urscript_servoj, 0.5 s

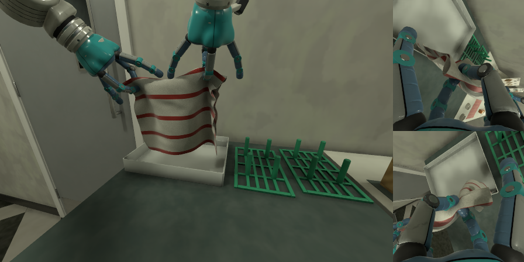R joints 97 26 -70 92 64 -85 -103, 527 24 285, 58 10 -81, -80 -13 -59, 0, tips 0 -8 121, 76 0 122, 0 4 118, -75 0 121. L joints 123 65 -134 107 -34 11 10, 542 192 252, 47 -53 -71, 84 2 54, 0, tips 0 9 122, 75 0 122, 0 -1 117, -76 0 122. Torso joints 500. Base. Head 6 20. Camera 169 9 285, 93 9 -34, 10 -100 0
servoj([1.6935, 0.4508, -1.2275, 1.5976, 1.1102, -1.4751, -1.7988]) # right
rq_move(255) # right
set_thumb([0.000, -0.008, 0.121]) # right
set_index([0.076, 0.000, 0.122]) # right
set_middle([0.000, 0.004, 0.118]) # right
set_ring([-0.075, 0.000, 0.121]) # right
servoj([2.1422, 1.1276, -2.3323, 1.8746, -0.6003, 0.1905, 0.1732]) # left
rq_move(255) # left
set_thumb([0.000, 0.009, 0.122]) # left
set_index([0.075, 0.000, 0.122]) # left
set_middle([0.000, -0.001, 0.117]) # left
set_ring([-0.076, 0.000, 0.122]) # left
set_torso([0.500])
set_base([0.000, 0.000, 0.0000])
set_head([0.0996, 0.3509])

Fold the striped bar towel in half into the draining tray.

servoj([1.6801, 0.4301, -1.2429, 1.5812, 1.0892, -1.4595, -1.7919]) # right
set_thumb([0.000, 0.013, 0.105]) # right
set_middle([0.000, -0.022, 0.095]) # right
set_ring([-0.075, 0.000, 0.122]) # right
servoj([2.2211, 1.0682, -2.3984, 1.8200, -0.6312, 0.2734, 0.1820]) # left
set_thumb([0.000, -0.015, 0.103]) # left
set_middle([0.000, 0.023, 0.095]) # left
set_base([0.000, 0.000, -0.0001])
